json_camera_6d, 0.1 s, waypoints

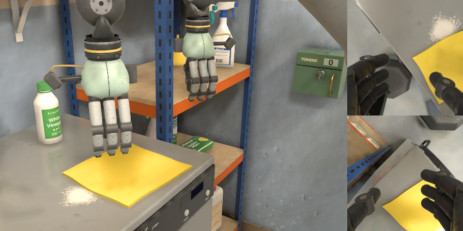R 56 -63 934, 0 93 36, 30 34 -89, 56, tips 0 -43 145, 23 30 147, 0 30 147, -23 30 147. L -115 42 660, 0 94 35, -30 -33 89, 56, tips 0 44 145, 23 -30 147, 0 -30 147, -23 -30 147. Camera 1293, 0 -94 -35
{"right": {"position": [0.056, -0.063, 0.934], "rotation": [0.955, -0.104, 0.276, 0.295, 0.340, -0.893], "gripper": 0.056, "thumb": [0.000, -0.043, 0.145], "index": [0.023, 0.030, 0.147], "middle": [0.000, 0.030, 0.147], "ring": [-0.023, 0.030, 0.147]}, "left": {"position": [-0.115, 0.042, 0.660], "rotation": [-0.954, 0.100, -0.284, -0.301, -0.331, 0.895], "gripper": 0.056, "thumb": [0.000, 0.044, 0.145], "index": [0.023, -0.030, 0.147], "middle": [0.000, -0.030, 0.147], "ring": [-0.023, -0.030, 0.147]}}

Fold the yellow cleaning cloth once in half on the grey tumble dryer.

{"right": {"position": [0.049, -0.047, 0.928], "rotation": [0.927, -0.123, 0.354, 0.375, 0.327, -0.867], "gripper": 0.047, "thumb": [0.000, -0.036, 0.145], "index": [0.023, 0.028, 0.146], "middle": [0.000, 0.028, 0.146], "ring": [-0.023, 0.028, 0.146]}, "left": {"position": [-0.109, 0.051, 0.669], "rotation": [-0.924, 0.135, -0.359, -0.383, -0.321, 0.866], "gripper": 0.047, "thumb": [0.000, 0.037, 0.145], "index": [0.023, -0.028, 0.147], "middle": [0.000, -0.028, 0.147], "ring": [-0.023, -0.028, 0.147]}}
